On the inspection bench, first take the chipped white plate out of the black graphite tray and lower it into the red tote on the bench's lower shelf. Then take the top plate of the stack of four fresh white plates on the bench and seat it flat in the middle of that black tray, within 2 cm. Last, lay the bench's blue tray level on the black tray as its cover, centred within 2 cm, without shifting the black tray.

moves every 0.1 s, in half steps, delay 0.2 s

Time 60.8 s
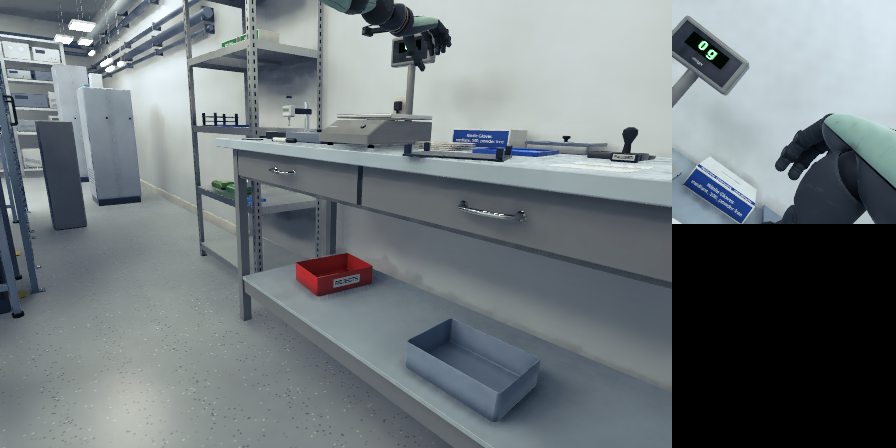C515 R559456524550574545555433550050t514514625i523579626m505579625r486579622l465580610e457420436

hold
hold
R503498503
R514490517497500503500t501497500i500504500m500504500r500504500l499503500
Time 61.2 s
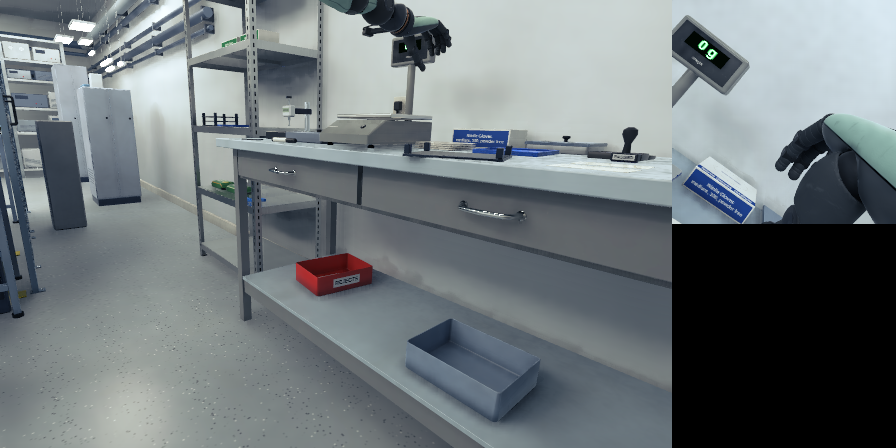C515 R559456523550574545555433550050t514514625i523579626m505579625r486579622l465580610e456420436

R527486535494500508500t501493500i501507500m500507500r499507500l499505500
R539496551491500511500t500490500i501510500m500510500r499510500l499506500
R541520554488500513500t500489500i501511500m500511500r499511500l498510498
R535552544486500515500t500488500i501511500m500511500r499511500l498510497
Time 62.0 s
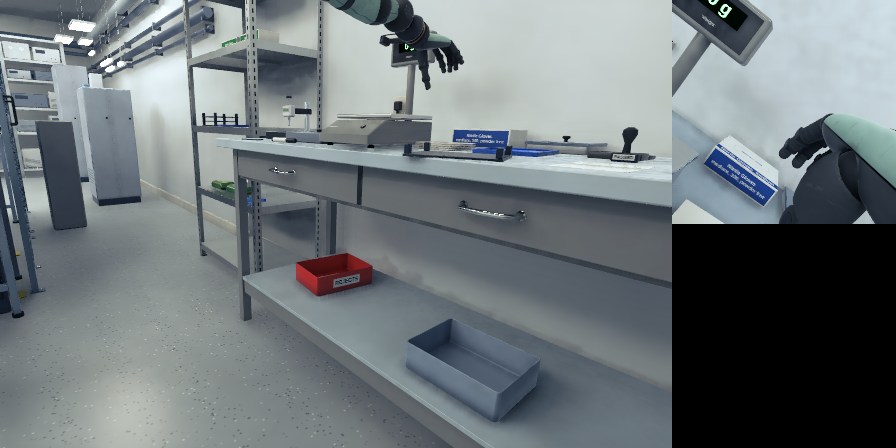C515 R571473539536588532565452559095t515492624i526602625m505602625r484602622l461599605e476425448

R516578518489500512500t500489495i501510495m500511496r499511495l498508494
R513560515491500511500t500487494i501512493m500511493r499511494
R509542511492500506500t500488495i501511493m500511493r499511493l498511492
R505522506t500490494i501510493m500510493r499508494l497513489
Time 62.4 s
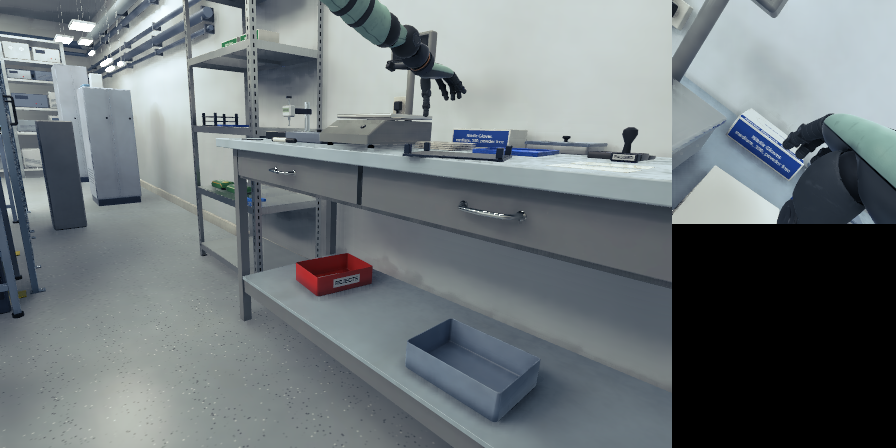C515 R574488542529592526568461561096t515480619i527613620m505614621r483614617l460605601e485426456

R501508502r499506495
Rl499506494
hold
Rl499503497
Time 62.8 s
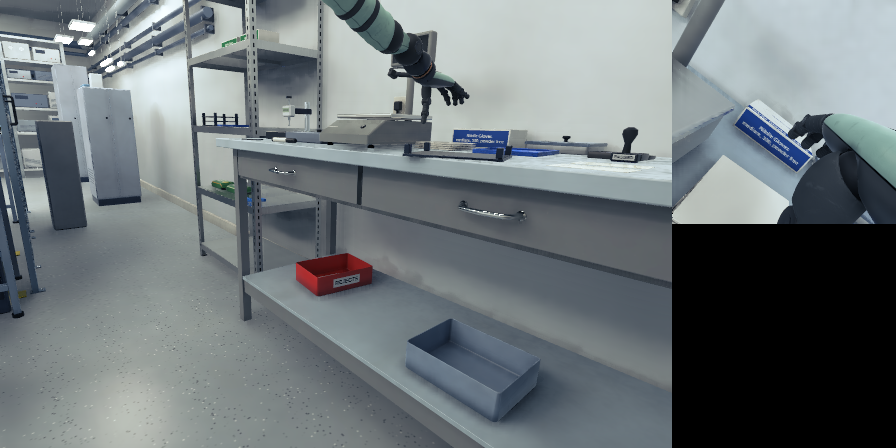C515 R574491543528593525569462562096t515470613i528623613m505623614r482623610l457615594e486426457

hold
R499498498
Rl500501499
R499500498
hold
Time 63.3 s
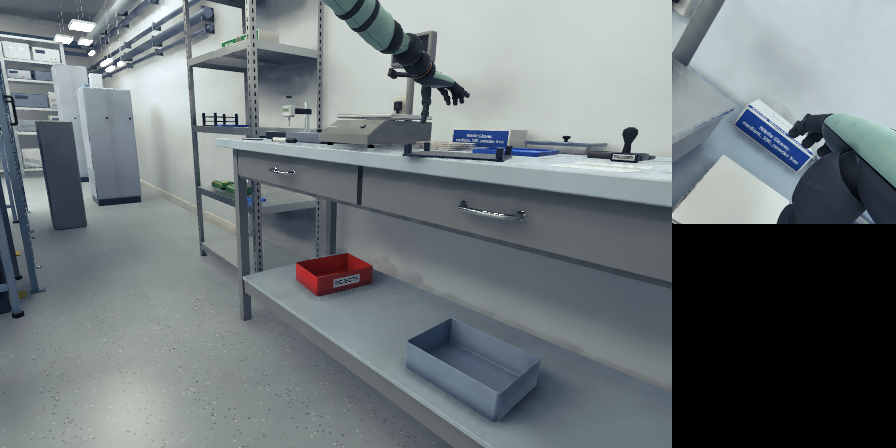C515 R574491543528593525569462562096t515470613i528623613m505623614r482623610l457617592e486426457

hold
R511512509494500508500t500503503i500497502m500497502r500497502l500499501
R520526517487500516500t500504503i500496502m500498501r500497503
R531532524484500519500t500500501i500497502r500500501l500499501
R531540524481500521500t500501501m500499500r500499501
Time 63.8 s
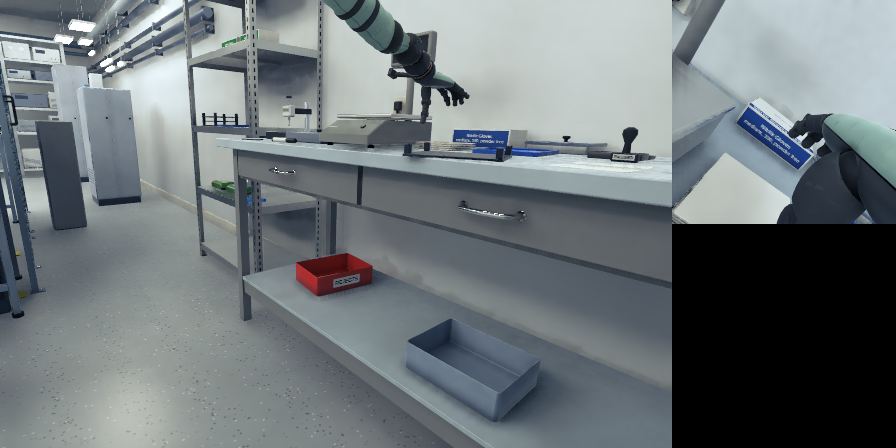C515 R575493544524595522570467563096t515472615i528621614m505622615r482622611l457616593e490426461

R532540528481500524500t500507503i500496502m500497501
R531542527481500524500t500499499i500500501m500499501
R523548517487500516500t500501500i500499500
R512550511494500508500t500496498i500502499
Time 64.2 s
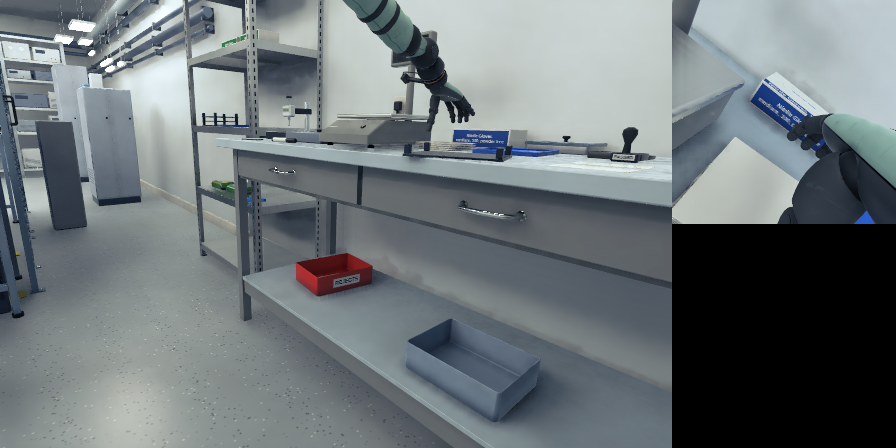C515 R581502549508599509574488566096t515476618i527618616m505620616r482621613l457615593e505422474

R501546502495500504500
R501532502
R500516500
R500504500
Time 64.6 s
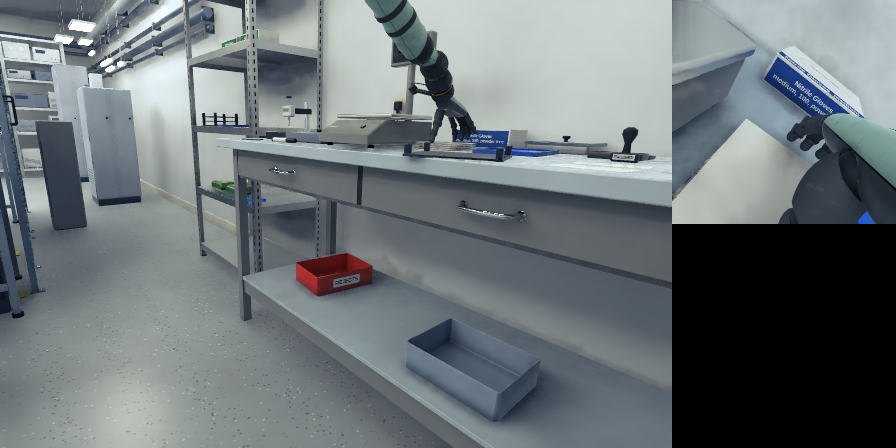C515 R584512550501600503574497567096t515474616i527619616m505620617r482620613l457615593e514417481

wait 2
Rt500504501i500496502m500497502r500497502l501497503
Rt500506502i499495504m500495504r501495504l501495504
hold
Rt500504502i500499501m500499501r500497502
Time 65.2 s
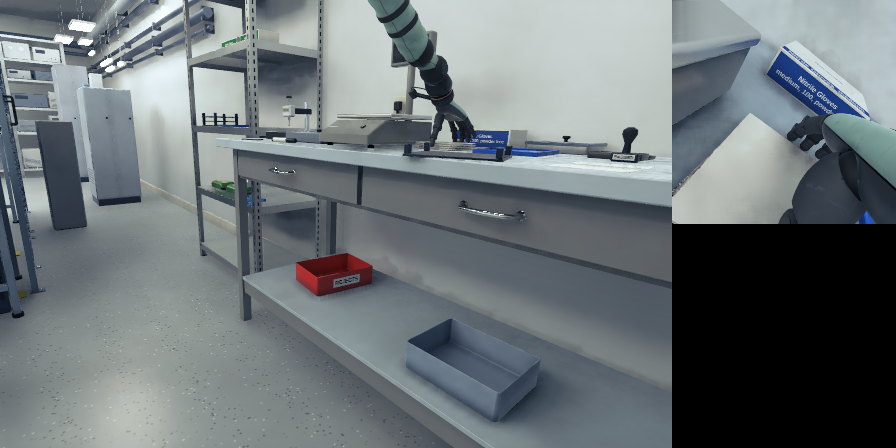C515 R584513550501600503574497567096t515477617i527617618m505618618r483618615l458612596e514417482

Rt500507503i500496501m500499500r501495503l501496503
Rt501500500i500498501r500499500l500500501
Rt500498499i500498501r500499501l500499500
Rt500501501i500496502m500499501r500499500l501497502
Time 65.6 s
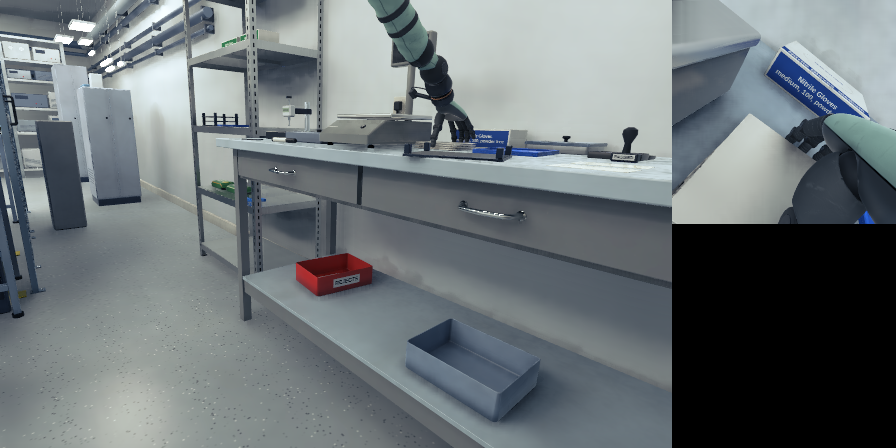C515 R584513550502600504574496567096t515481619i527615619m505616620r483614617l459608599e514417482

Rt500507503i500494502m500497501
Rt500509503r500498501
Ri500495502l500501499
Ri500494502
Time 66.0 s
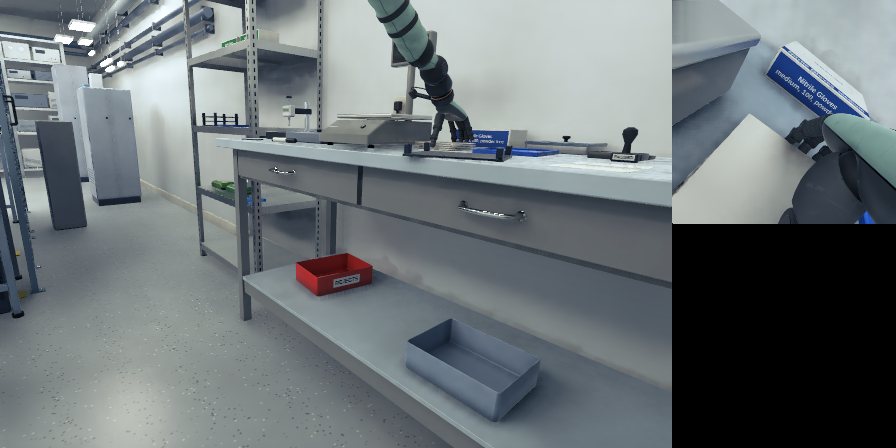C515 R584513550502600504574496567096t515482619i527614619m505614620r483614618l460602603e514417482

Rt500509502i499492503m500496501r500497501l500501500
Rt500508502
hold
hold
hold
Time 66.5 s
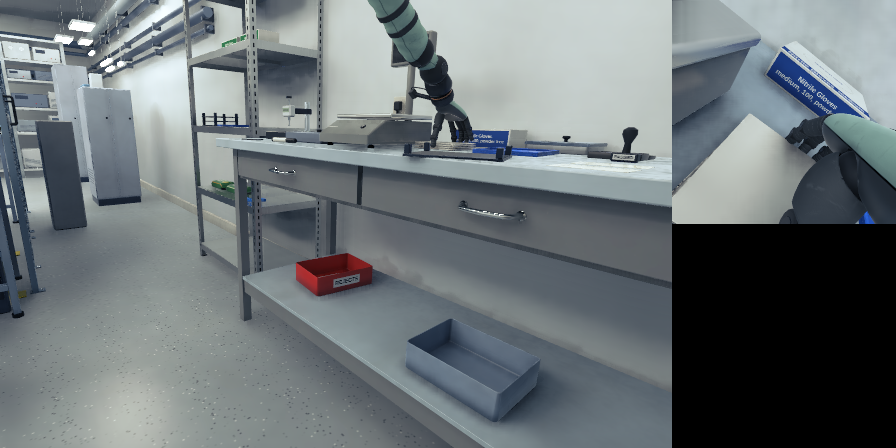C515 R584513550502600504574496567096t515483620i527614619m505614620r483614618l460604602e514417482

R500500500
R500498500
R500494500
R500492500
R501488502
R501486502
R501478502
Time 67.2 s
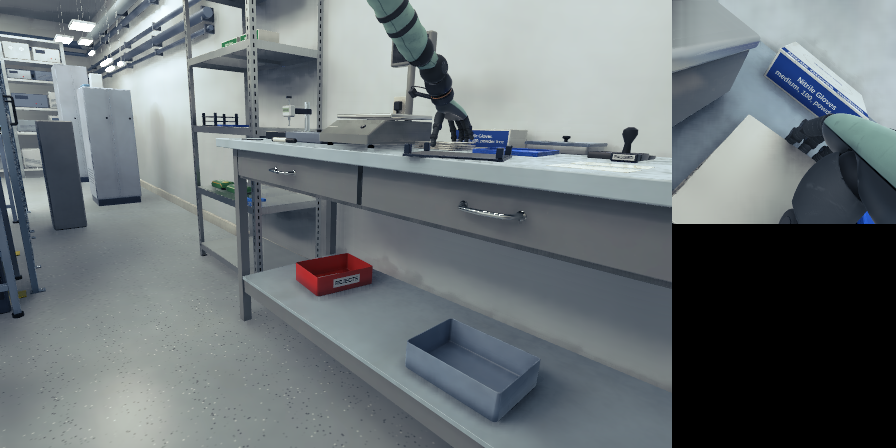C515 R583512550501600503574497567096t515483620i527614619m505614621r483614618l460604602e513418481

R500472497
R500466487500498500500t499506502i500491504m500496502
R495466473500496500500
R491480450500494500500
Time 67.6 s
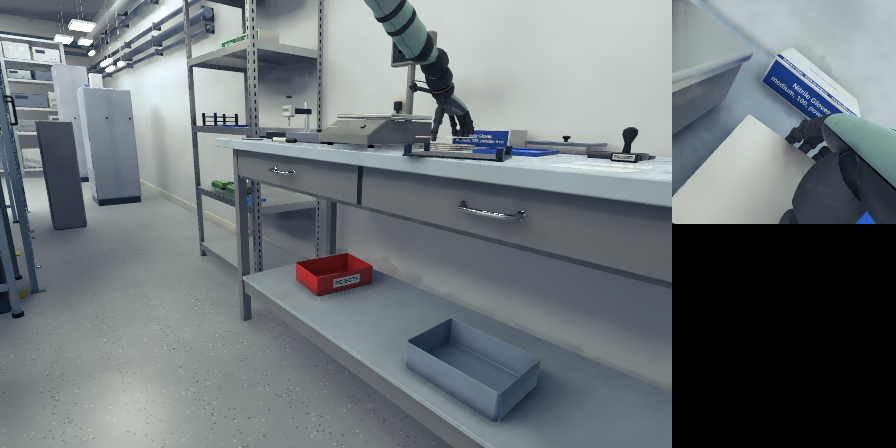C515 R584507550501600504574497567096t516483620i527614619m505614621r483614618l460604602e509420477

R490494433500492500500
R490500424500492500500
R489500425500492500500
R489500425501492502500
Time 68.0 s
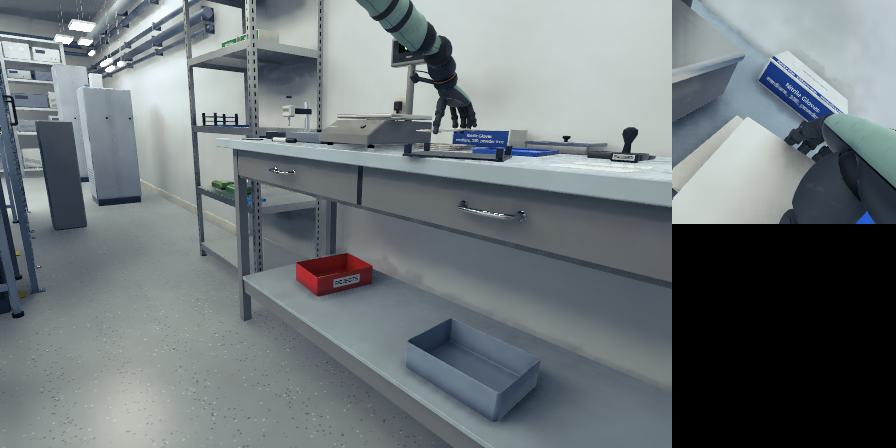C515 R582503538502600503571496571096t515482619i527613620m505613622r483613618l460604602e502424467

R489500425501492502500
R489500423500492500500i500493502m500497500
R489500423500490500500
R490500424498490501500
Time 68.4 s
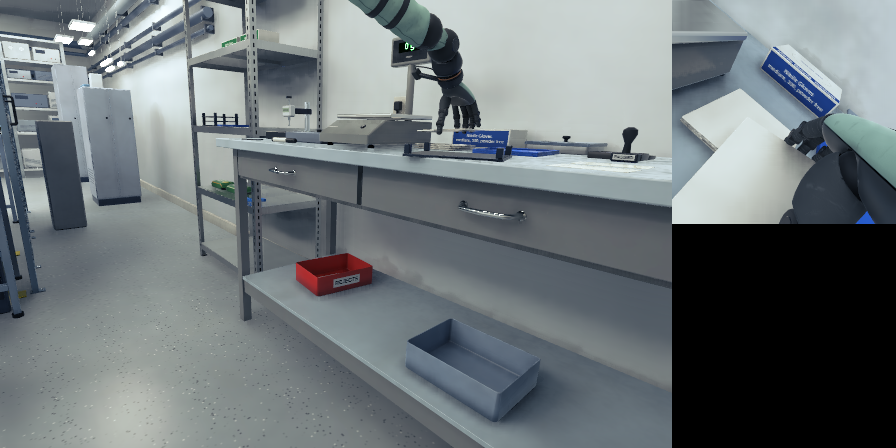C515 R578503519501600504566496575096t515482619i527613620m505613622r483613618l460604602e494425459

R490498424498492501500
R488500424500492500500
R489500425500492500500
R489500425498492501500
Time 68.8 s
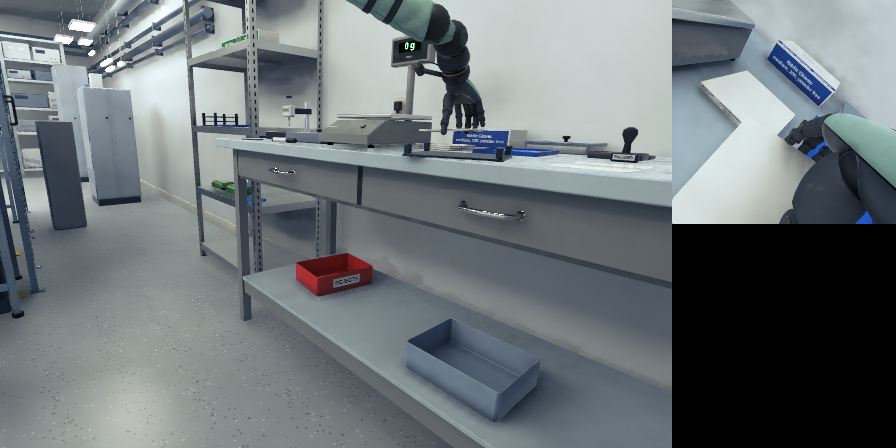C515 R576503504501600504561496579096t515482619i527613620m505613621r483613618l460604602e490426456

R489500425498492501500
R489500425500492500500
R491500428501492502500
R492500438500492503500
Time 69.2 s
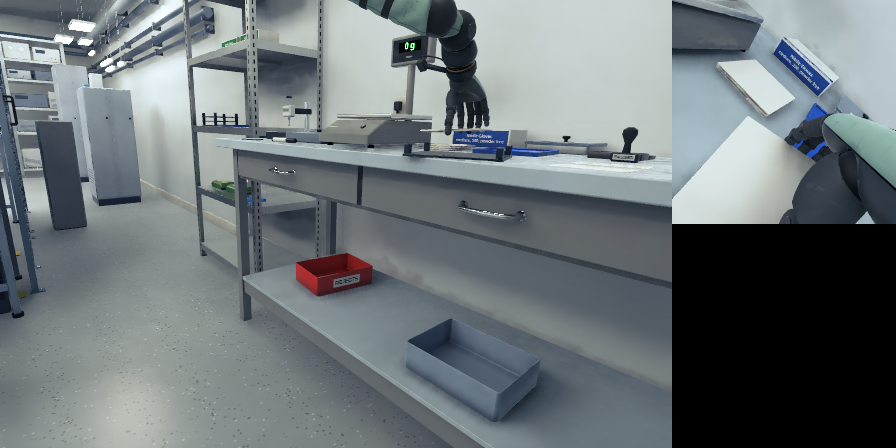C515 R573503487501600504555496583096t515482619i527613620m505613621r483613618l460604602e490426454

R493498448498494501500
R493498461498496501500
R498500473498496501500
R501500486
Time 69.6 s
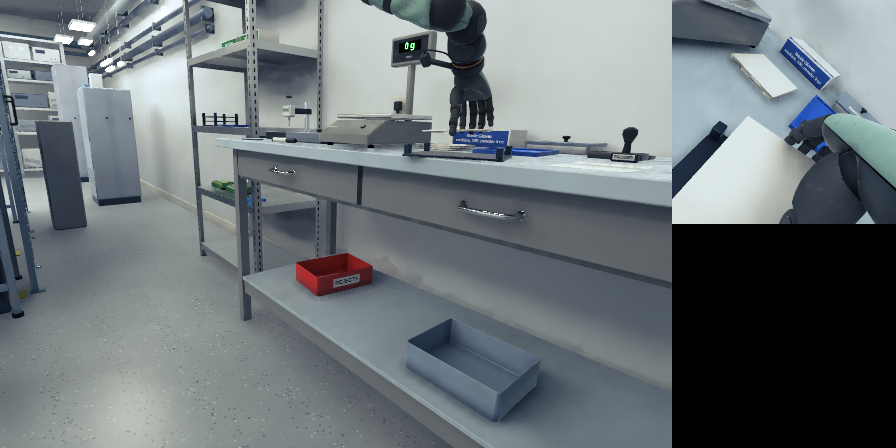C515 R571503473501600504551496586096t515482619i527613620m505613621r483613618l460604602e492426452

hold
hold
hold
hold
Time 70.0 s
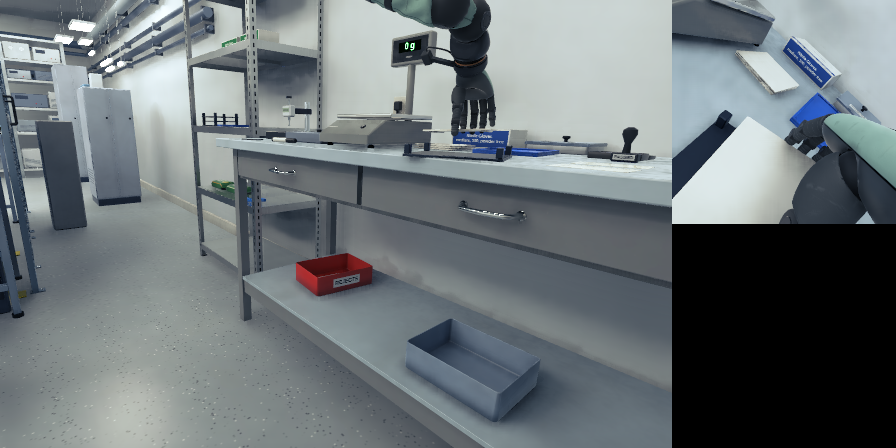C515 R571503472500600504550497587096t515482619i527613620m505613621r483613618l460604602e493425451

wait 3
R502514499
R502528499
R499534498
R499534498
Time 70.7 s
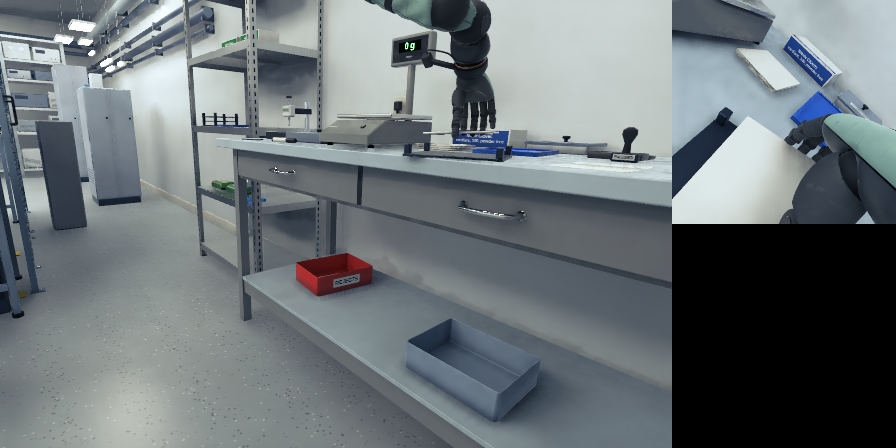C515 R571506471500600504550497587096t515482619i527613620m505613621r483613618l460604602e494425451

R500532497
R500526497
R499514498
hold
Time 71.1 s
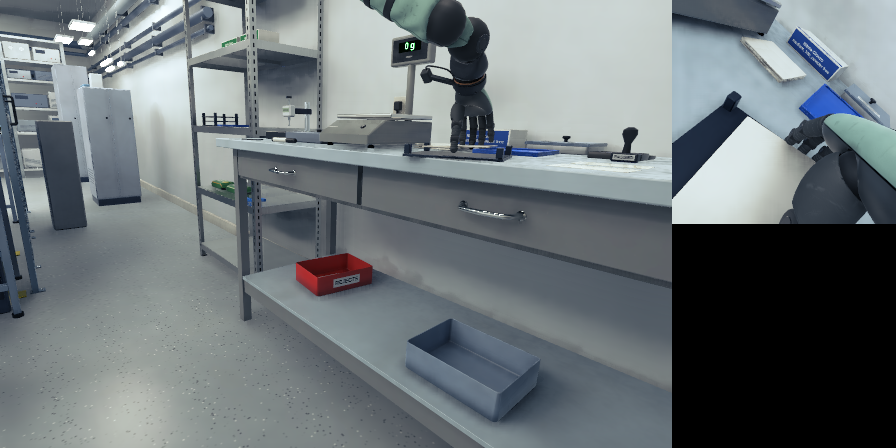C515 R571514471500600504550497587096t515482619i527613620m505613621r483613618l460604602e497425450

hold
R500502500t500503501i500496502m500499501r500498501
Rt501500500i500499500m500499500r500499500
Rt500499500i500501500m500501500r500501500
Rt500499499i500501499m500501499r500501499l500501499
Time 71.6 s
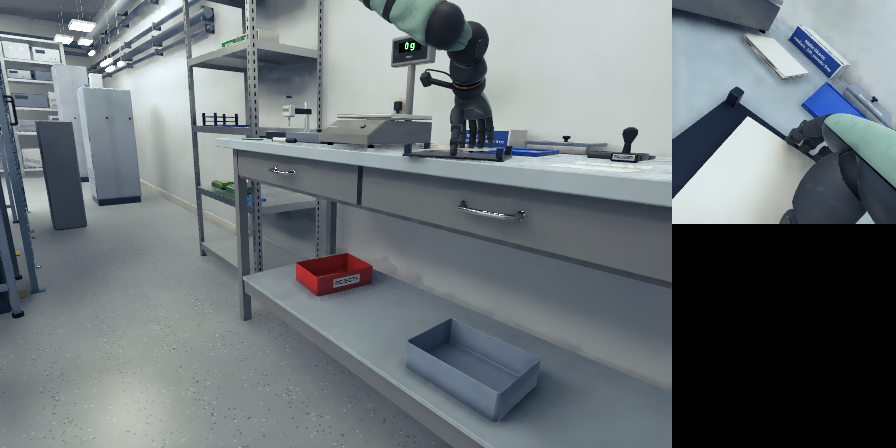C515 R571514471500600503550497587096t515481619i527613620m505614621r483613618l460604602e497425450

Rt500499499i500501499r500502499l500502499
Rt500499499i500501499m500502499r500502498l499502498
Rt499493497i501505496m500505496r499505496l499505496
Rt500489495i501507495m500507495r499507495l498508494
